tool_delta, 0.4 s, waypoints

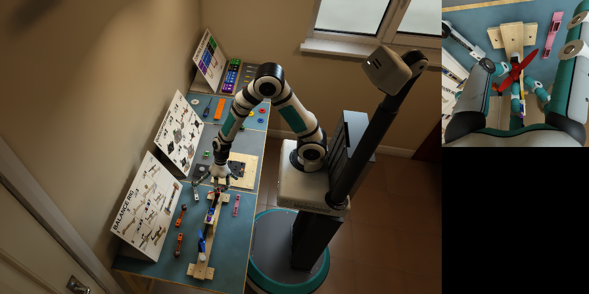R -2 1256 822, -7 94 -33, 34 -29 -90, 32, tips 0 -24 147, 111 -36 131, 14 19 146, -14 19 146, -110 -36 132. Base. Camera 1378, 1 76 65, 100 -1 0

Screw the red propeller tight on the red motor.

R499500502500500500499t500502500i502499499m500500501r501499500l496499496 B499500500
